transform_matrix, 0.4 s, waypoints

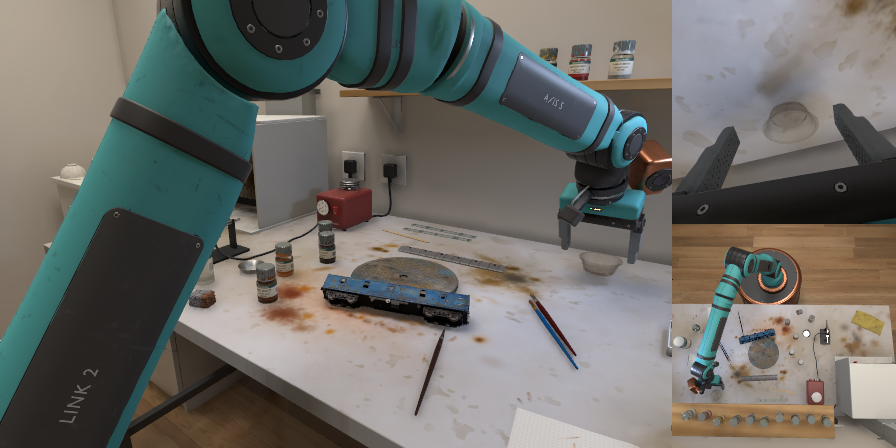R 477 -834 62, 28 -32 -91, 76 64 0, 92. Camera -163 -304 332, 95 -9 -29, -11 -99 -2
matrix: -0.583 0.765 0.275 0.477 0.695 0.644 -0.320 -0.834 -0.422 0.005 -0.907 0.062; gripper: 0.092

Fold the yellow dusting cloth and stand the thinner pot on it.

matrix: -0.581 0.768 0.270 0.511 0.696 0.640 -0.324 -0.871 -0.422 0.000 -0.907 0.025; gripper: 0.091
